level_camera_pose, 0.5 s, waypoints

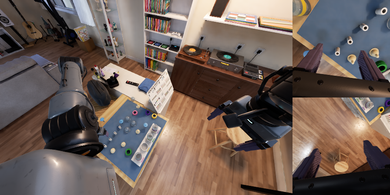R 253 315 97, 0 100 0, -42 0 91, 94. L -358 816 214, 0 100 0, 100 0 2, 78. Base. Camera 1739, 0 81 58, 100 0 0
R563579274500600500458500591094 L411704304500600500600500502078 B500500500

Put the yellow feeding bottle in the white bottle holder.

L373712321500600500600500502078
